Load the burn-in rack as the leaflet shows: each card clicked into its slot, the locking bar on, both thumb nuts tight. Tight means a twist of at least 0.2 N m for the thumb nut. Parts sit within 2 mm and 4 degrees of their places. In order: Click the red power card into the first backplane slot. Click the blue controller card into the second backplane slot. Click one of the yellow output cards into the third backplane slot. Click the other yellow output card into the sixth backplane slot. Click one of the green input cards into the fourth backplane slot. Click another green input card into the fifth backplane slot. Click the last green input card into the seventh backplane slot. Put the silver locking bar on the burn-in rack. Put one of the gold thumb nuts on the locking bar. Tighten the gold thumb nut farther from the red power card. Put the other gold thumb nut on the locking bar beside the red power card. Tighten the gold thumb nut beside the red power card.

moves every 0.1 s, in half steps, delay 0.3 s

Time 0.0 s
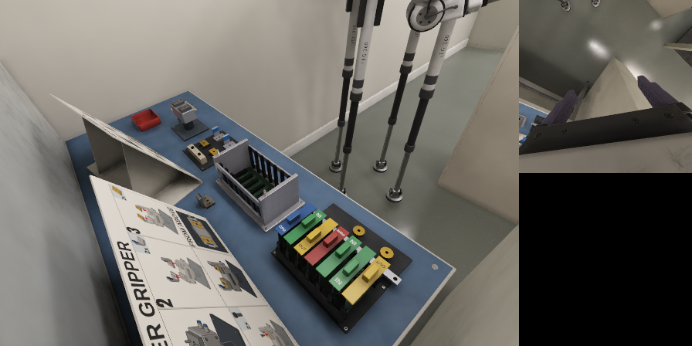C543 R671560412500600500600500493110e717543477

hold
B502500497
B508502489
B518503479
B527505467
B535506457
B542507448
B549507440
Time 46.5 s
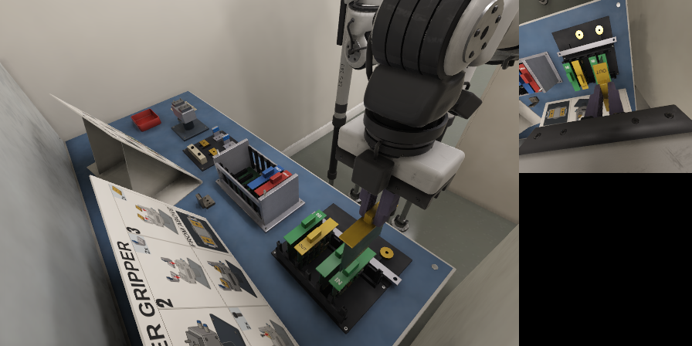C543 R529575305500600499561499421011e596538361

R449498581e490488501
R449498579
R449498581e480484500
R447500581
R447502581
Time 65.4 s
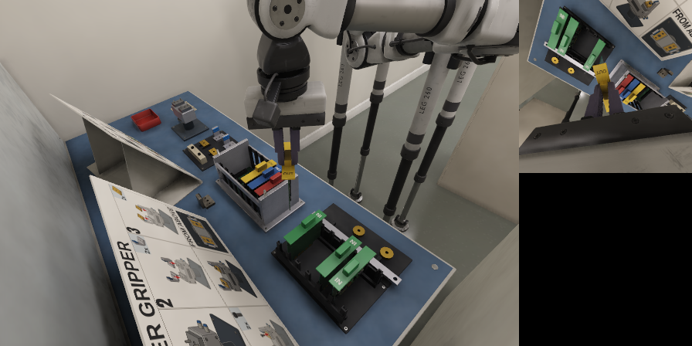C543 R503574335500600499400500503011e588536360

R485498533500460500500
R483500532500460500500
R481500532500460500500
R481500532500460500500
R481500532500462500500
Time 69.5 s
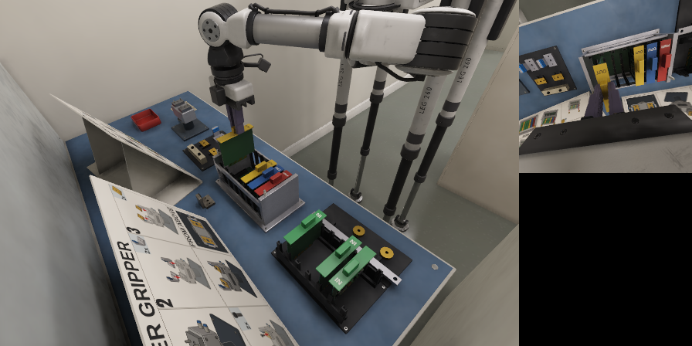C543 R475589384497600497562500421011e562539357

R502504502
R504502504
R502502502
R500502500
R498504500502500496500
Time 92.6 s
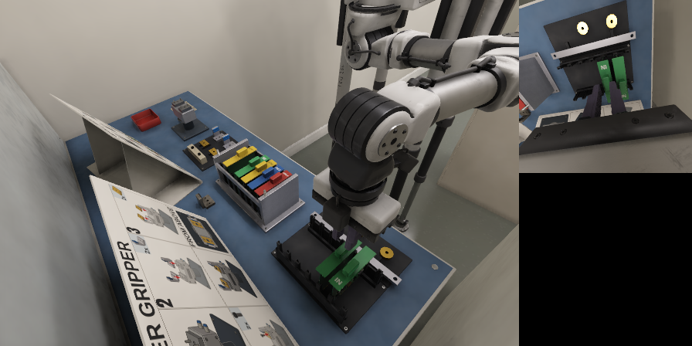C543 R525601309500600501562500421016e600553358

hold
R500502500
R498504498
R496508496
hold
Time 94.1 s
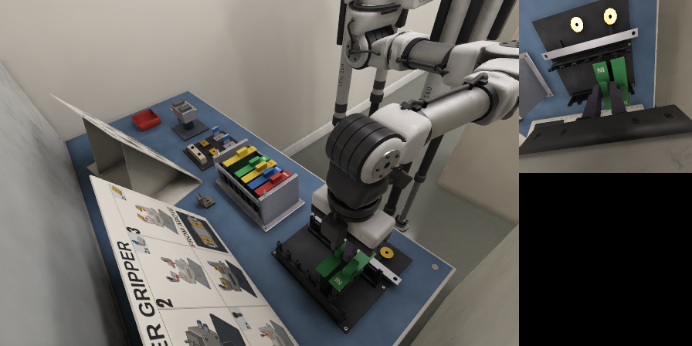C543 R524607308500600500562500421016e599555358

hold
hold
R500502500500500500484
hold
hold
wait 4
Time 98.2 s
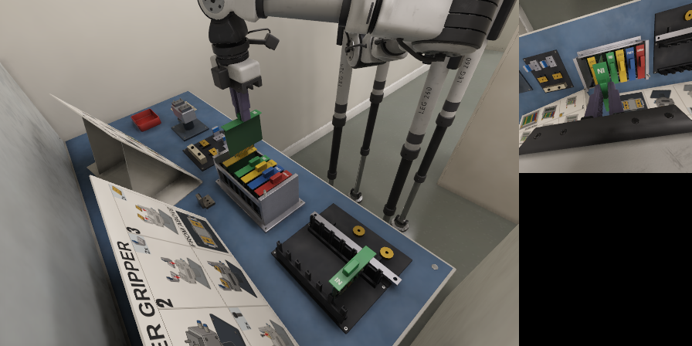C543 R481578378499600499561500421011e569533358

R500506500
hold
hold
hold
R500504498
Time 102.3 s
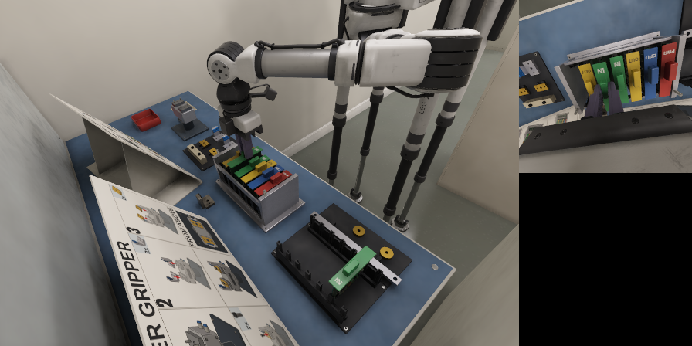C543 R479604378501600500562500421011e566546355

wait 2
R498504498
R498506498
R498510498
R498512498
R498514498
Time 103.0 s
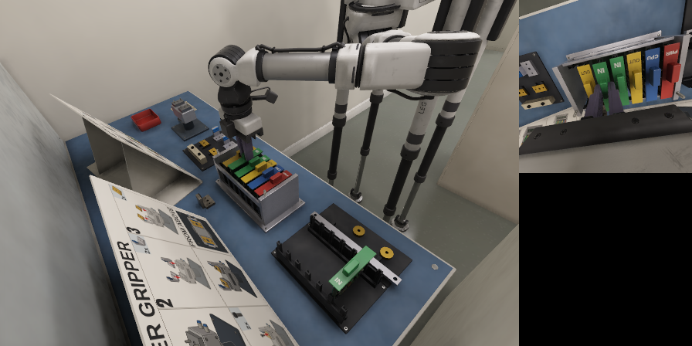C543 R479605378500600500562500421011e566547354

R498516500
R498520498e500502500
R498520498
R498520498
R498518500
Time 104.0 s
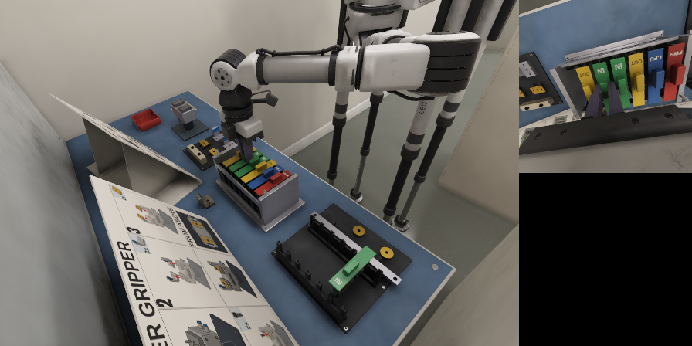C543 R479607378500600500562500421011e566547354

R500512498
R500506498
R500500498
R498498500
hold
hold
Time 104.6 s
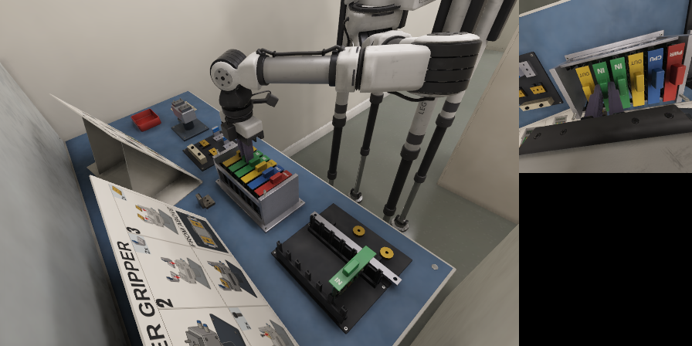C543 R479607378500600500562500421011e567547354

R500498498500500500514
R500498498500500500505
hold
hold
R500500500
hold
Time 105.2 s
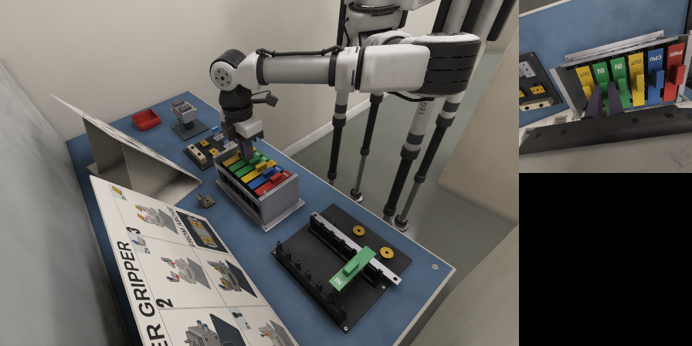C543 R479607378500600500562500421014e567547354

hold
R500492500
R500480500
R507458491
R514440479e519470506
R527450457
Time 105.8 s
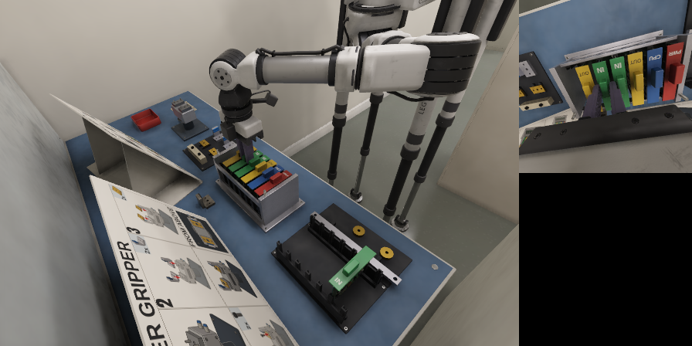C543 R479607378500600500562500421016e566547354

R539480436
R546500422e558510502
R549500419
R549498419
R549500421e546508503
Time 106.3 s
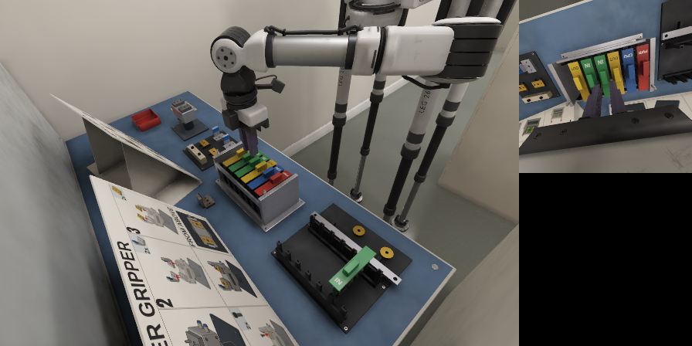C543 R484596369500600500562500421016e573543355

R547502418
R547500420
R547500420e534506506
R545498420
R545498420
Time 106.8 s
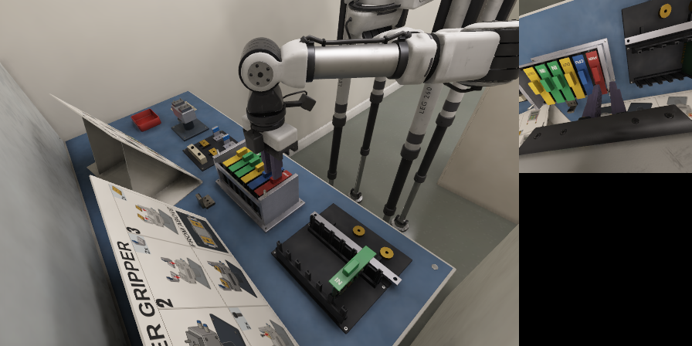C543 R497596348500600500562500421016e587546356

R544500422e520506504
R547500420
R549500421
R549500421e510504503
R549502421
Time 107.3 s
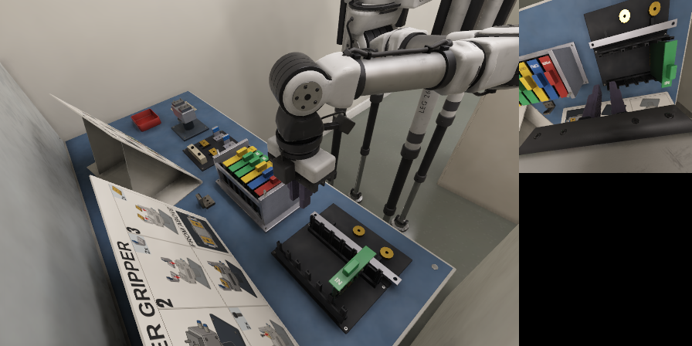C543 R509596328500600500562500421016e594548357

R544508422
R542520428
R529528451e500512498
R512530477
R503520494
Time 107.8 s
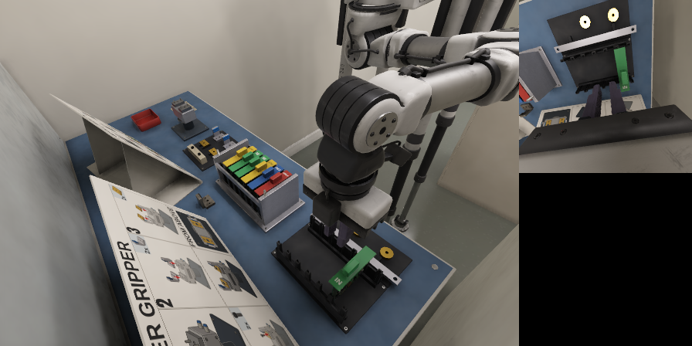C543 R522596307500600500562500421016e596550357

hold
hold
hold
R500502500
R502506502
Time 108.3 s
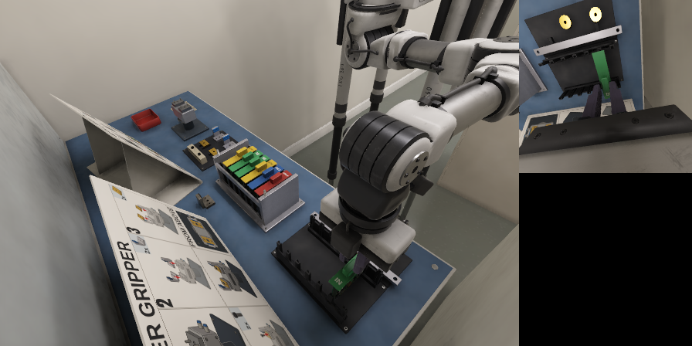C543 R526602300500600500562500421016e595553357

R502508502
R500510502
R500510502
R500512500
R500512500
R500512500
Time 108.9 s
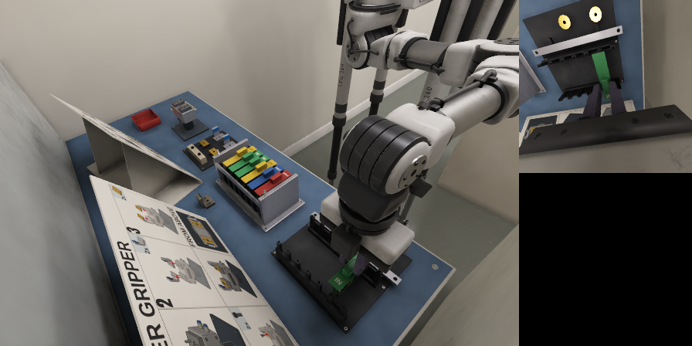C543 R526604301500600500562500421016e596554357

R500512500
R500512498
R500510498
R500508500
hold
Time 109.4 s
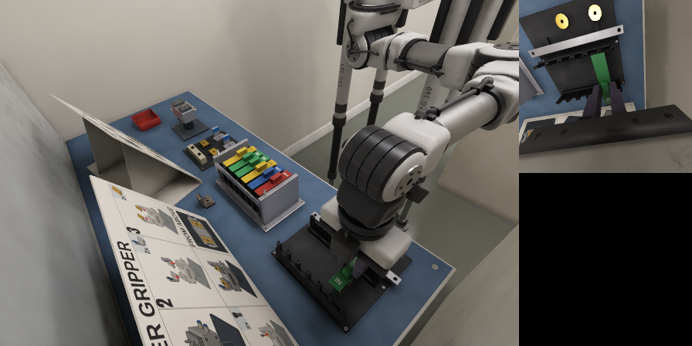C543 R526607301500600500562500421016e596556357

R500502500
hold
hold
R500500500498500502484
hold
R500500500500500500500
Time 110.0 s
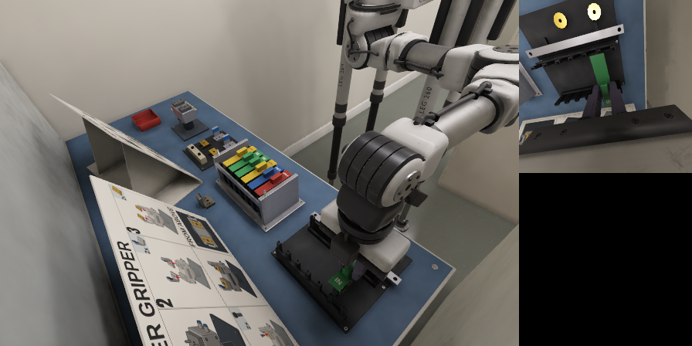C543 R526608300500600500562500421016e596557357

hold
hold
hold
hold
hold
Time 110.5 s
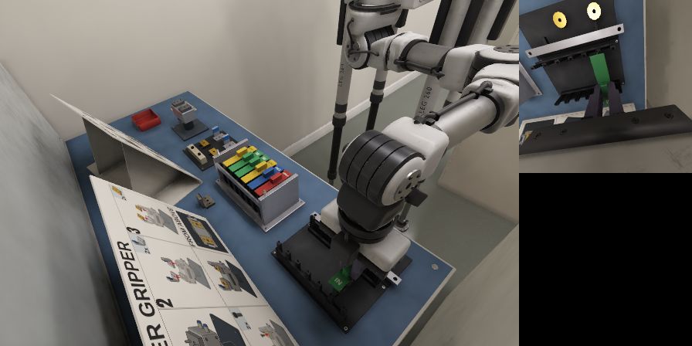C543 R526608300500600499562500421011e597557357

R500490500
R500474500
R500444498e494466503
R500418498
R502404500
R502408502e487454507
R500414504500506500500
R495420506500512500500
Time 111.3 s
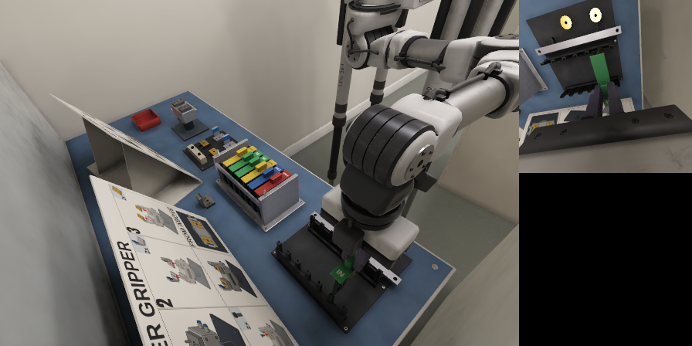C543 R526600300499600500562500421011e596551357

R490440515500524500500
R485462525500534500500e493480505
R478482534500538500500
R474492539500538500500
R474498541500540500500
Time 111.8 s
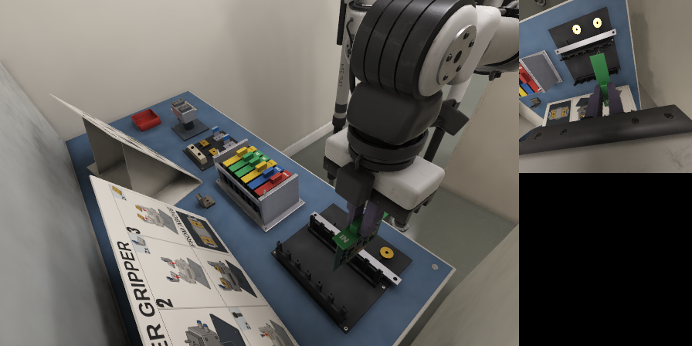C543 R525576302499600499554500416011e592542359

R475500542500540500500e502500500
R478500540502540500500
R476498540502538500500
R476500540500538500500
R476502540500540500500e498500498
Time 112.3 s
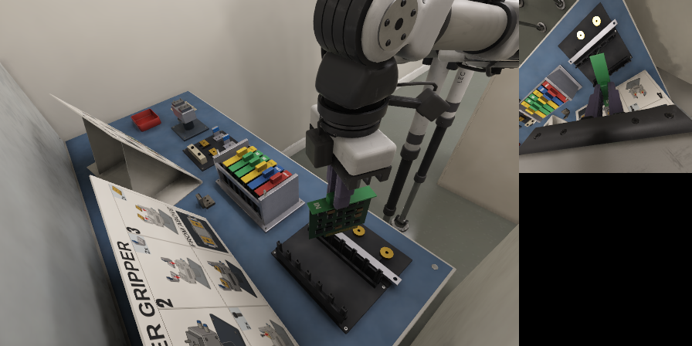C543 R519574312499600499521499402011e592541359

R476502540500540500500
R474500541500538500500
R472500541500538500500
R472498541502540500500e490486503
R474498541502540500500e491472507
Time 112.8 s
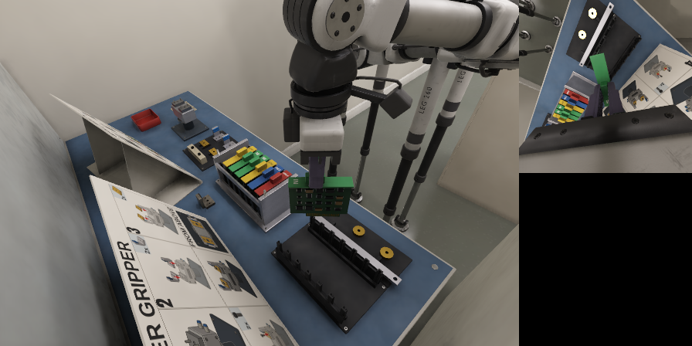C543 R513574322499600500485500401011e592541359

R475498542500538500500
R475500542500538500500
R475500542500540500500e486502497
R475500542500540500500
R475498542500540500500
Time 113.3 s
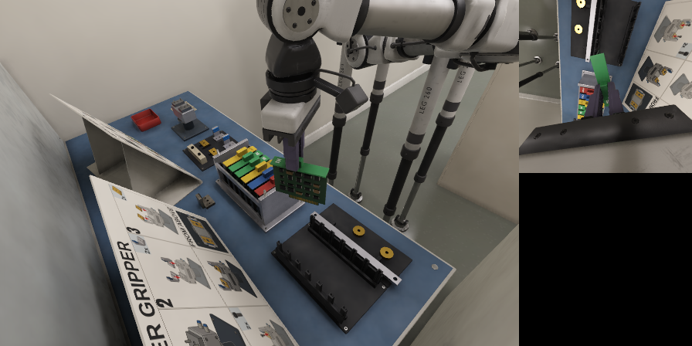C543 R506574332499600500455500411011e589539359

R475498542500540500500
R475498542500538500500e480502496
R474500541502538500500
R474500539502538500500
R476502538500540500500e478504496
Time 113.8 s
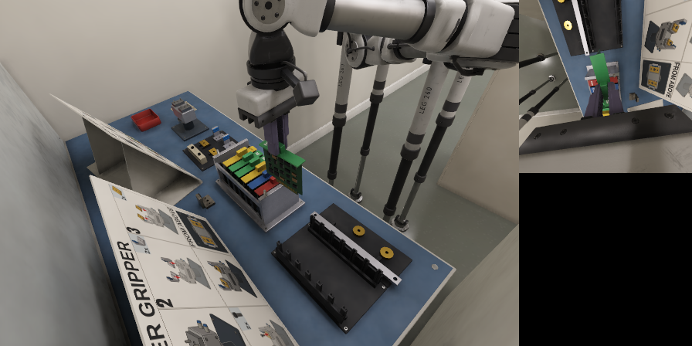C543 R499574344500600500424500435011e585540358

R476500540500540500500
R476498540500538500500e480492500
R476500540500538500500e483476506
R476500540500540500500e481476506
R475498542500540502500
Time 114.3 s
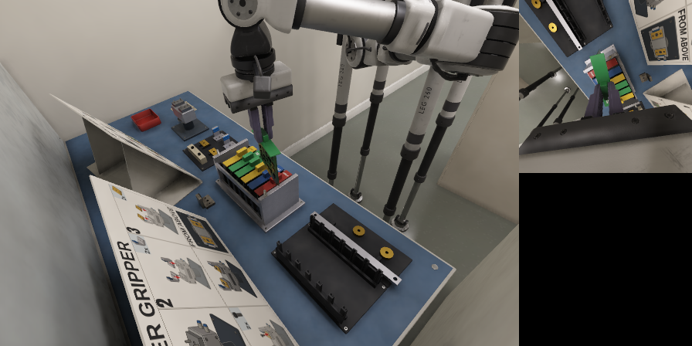C543 R493574354500600501406500466011e579541356

R474498539500538502500
R474500539500538500500
R474500541500540500500e466502500
R473502543500540500500
R475500542500538500500
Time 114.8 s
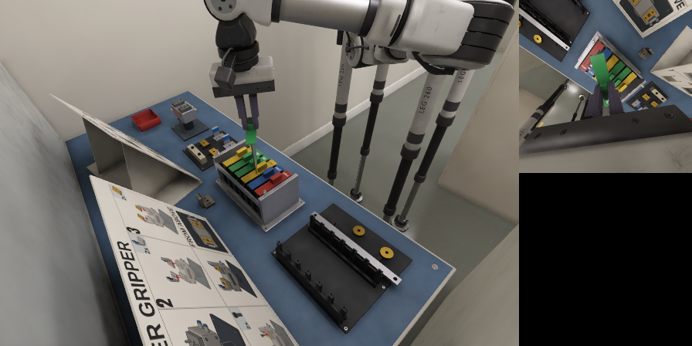C543 R486574365499600500400499501011e573538357

R476498540500538500500
R476500540500540500500e464504500
R474500541500540500500
R474502539500540500500
R476504538500538500500e465506504
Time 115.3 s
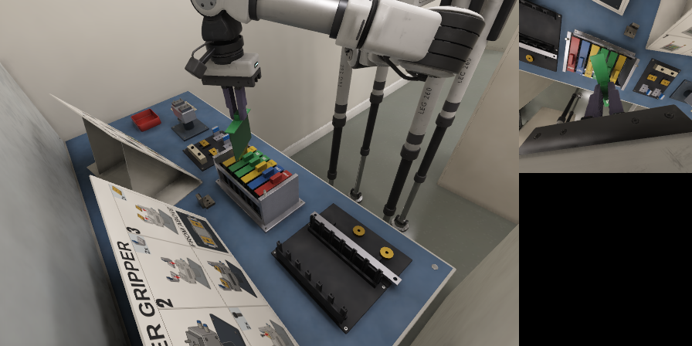C543 R479574375500600500407500536011e564540356

R478510536502538500500e473498505
R481520532502538500500e483486508
R490540521502532498500
R497556510504524496500e490520495
R498552504505512494500
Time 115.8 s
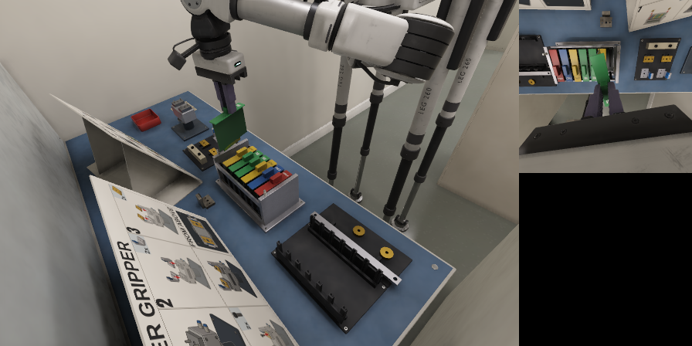C543 R472575385500600501425500567011e555541357

R498538502504504496500
R500520502502500498500
hold
hold
hold
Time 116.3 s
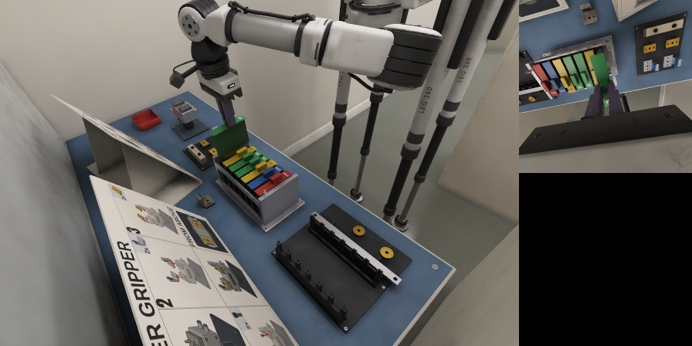C543 R471586389504600504439499579011e552544356

R498502500
R498506500
R498508500498500498500
R498510500
R498510502
R500508502
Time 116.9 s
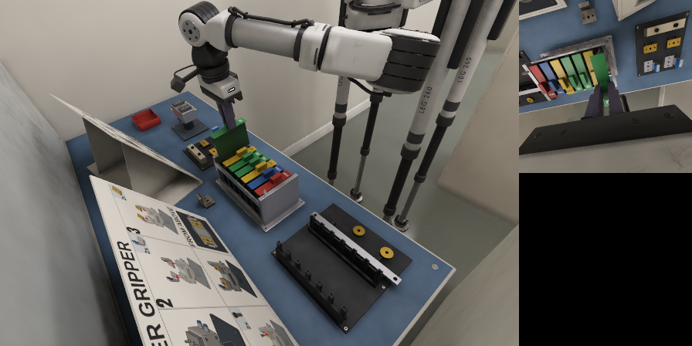C543 R470588389504600504438500579011e552545356

R500506500
R498504498
R496502498
R498502500500500502500
R502502500
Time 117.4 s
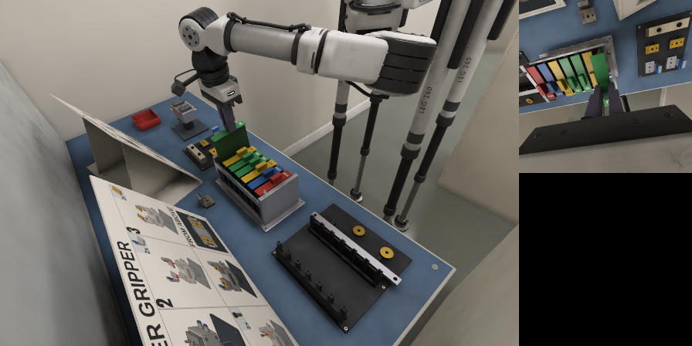C543 R470590389505600503439501579011e551546356

R504504500498500504500
R504506500498500504500
R504508502498500504500
R502510502498500504500
R502512502e506498501
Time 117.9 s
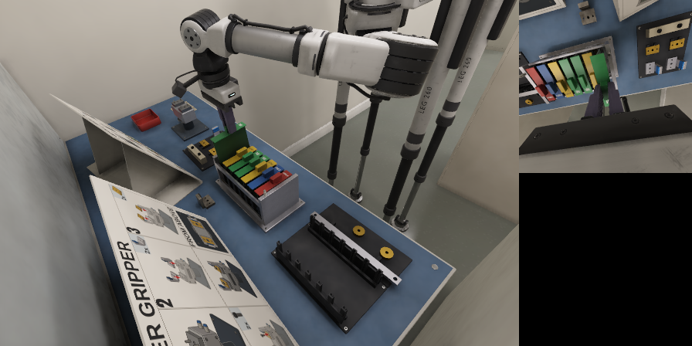C543 R470591389504600502439500579011e552546356

R502512502498500502500
R502510500
R500510500
R500512500
R500512500
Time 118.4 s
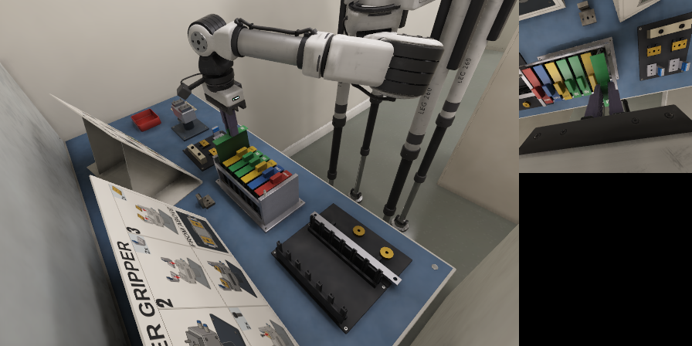C543 R471594389501600500439500579011e554547356

R500512500
R500512500
R500512500
R500512500
R500512498
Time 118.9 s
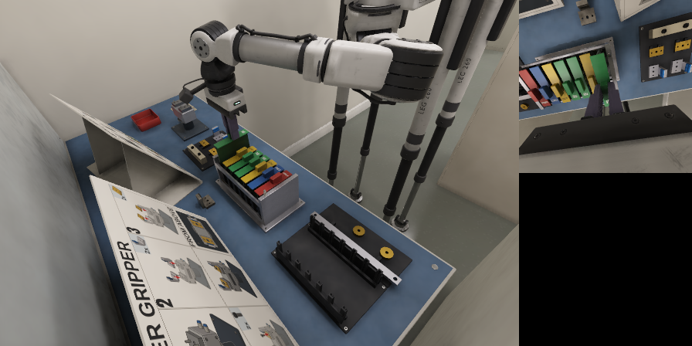C543 R471597389501600500439500579011e554549355

R502512498
R502512500
R502512500
R500512500
R500512500
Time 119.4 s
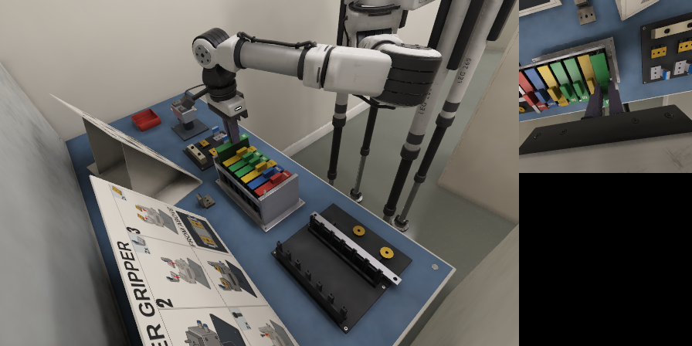C543 R471600389500600500438500579011e554551355

R500510500e498498500
R500510500
R500512500
R500510500
R500504500
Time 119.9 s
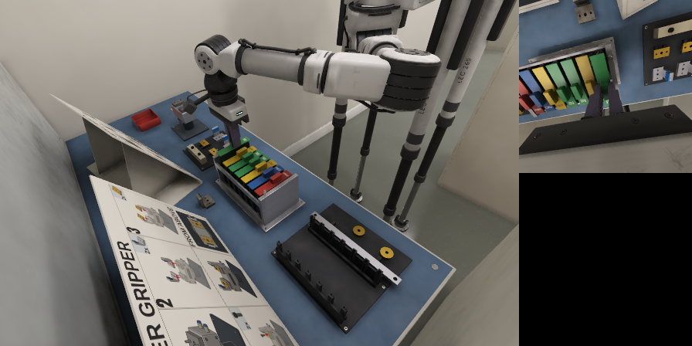C543 R471603389501600500438500579011e554552354

hold
hold
R500502500
R500506500
R502508500
R502510500
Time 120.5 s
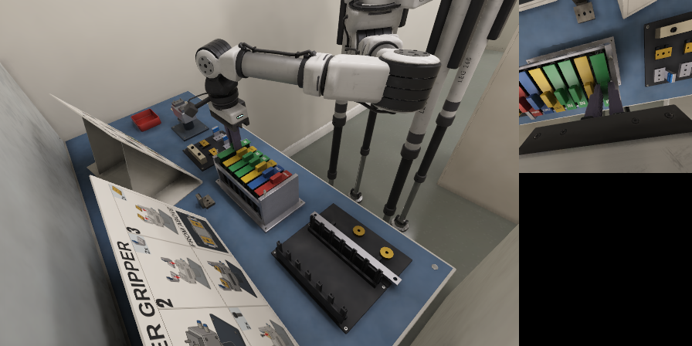C543 R471605389501600500439500579011e554552354

R502512500
R500514500
R500518500
R500518500
R500520500
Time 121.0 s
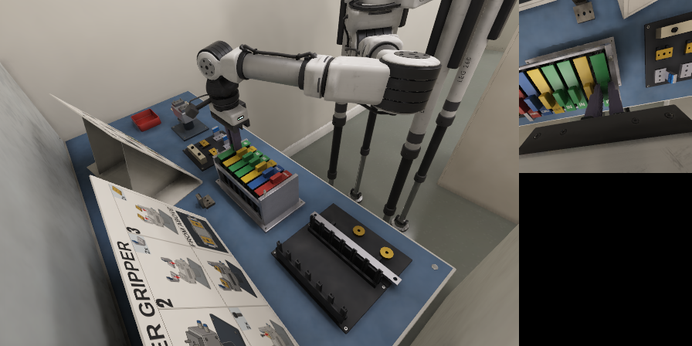C543 R471606389500600500438500579011e554553354

R500524498
R500524498
R500522500
hold
hold
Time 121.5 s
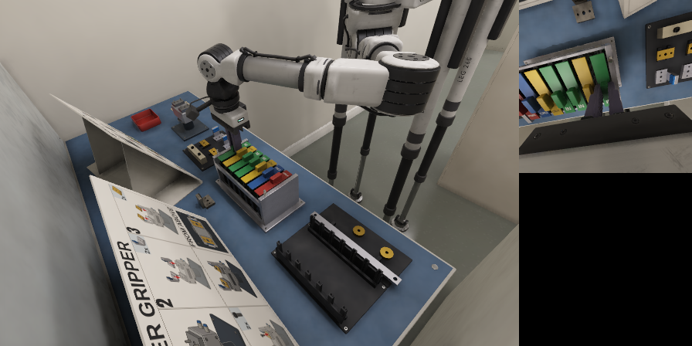C543 R471607389500600500438500579011e554554354

hold
R500516500
R500512500
R500508500
R500502500e498492502
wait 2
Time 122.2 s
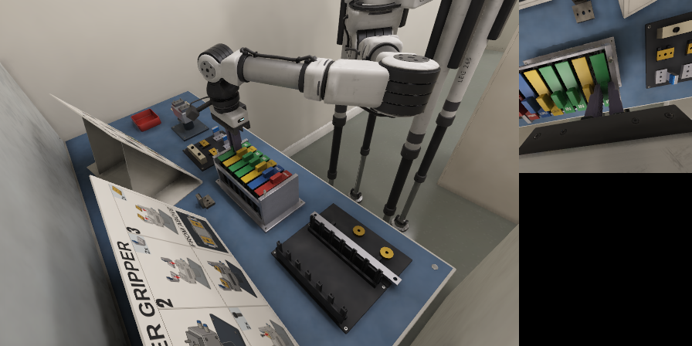C543 R471607389500600500438500579011e554554354

R500500500500500500500
hold
hold
hold
R500500500500500500515
R500500500500500500509
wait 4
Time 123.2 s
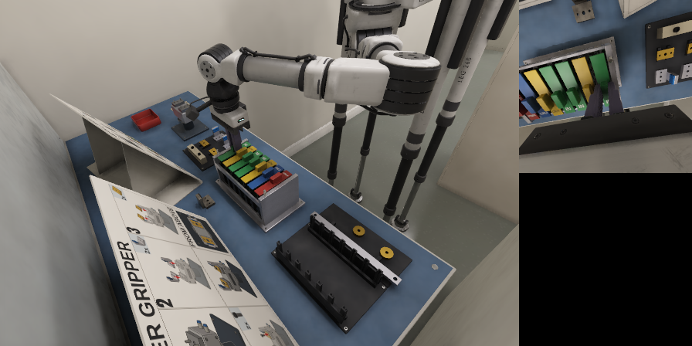C543 R471607389500600500438500579011e554553354

hold
R500492500
R500478500500500498500
R507458495500494498500
R516438484500482500500
R532444465500472500500e544468501
R550470447500464500500
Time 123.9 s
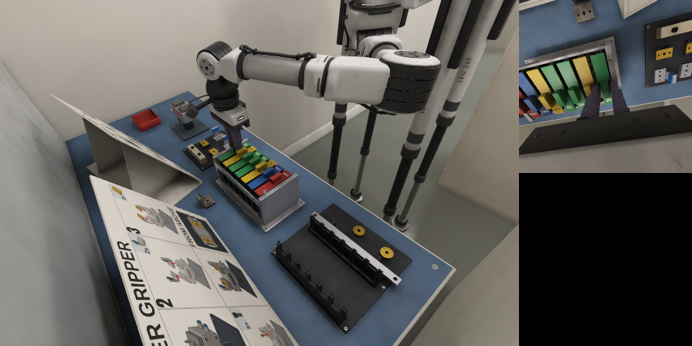C543 R471605389500600500438500579020e554553354

R559492438500462500500
R561500436500460500500e579498498
R561502436500460498500
R561502436500460498500e574496504
R559502436500462500500
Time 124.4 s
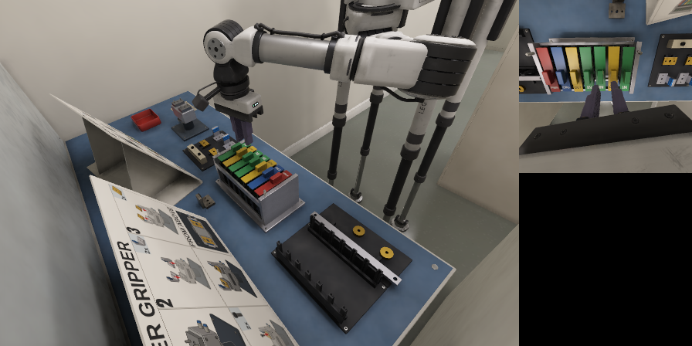C543 R481595379500600500421500561020e567548354

R557500436498462500500
R557502438498462500500e563498513
R559502438500460500500
R561504436500460500500
R561506434500460500500e556500518
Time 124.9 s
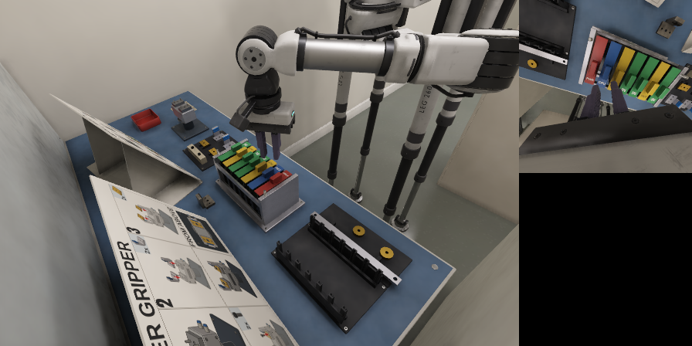C543 R496595363500600500404500529020e586548355

R563510436500462498500
R563514438498462498500
R563520438498460500500e546508517
R561524438500460500500
R559524438500462500500
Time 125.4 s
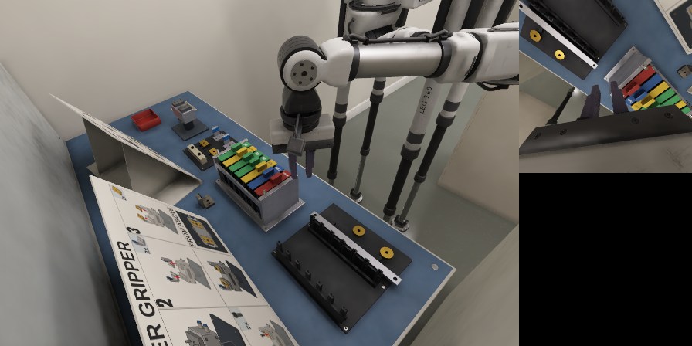C543 R513597346500600501400500494020e601548360

R557526440500462500500e531510515
R554532443498460500500
R554540445498460498500
R543556456500468500500
R525576472500480500500e512534501
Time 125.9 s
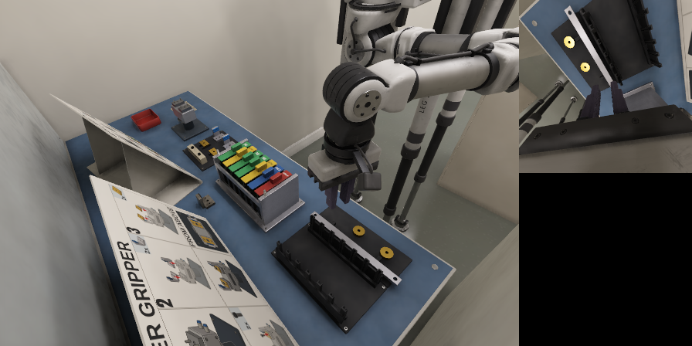C543 R528603330500600501409500459020e612551364

R511574487
R504554496
R500528500
R500510502
hold
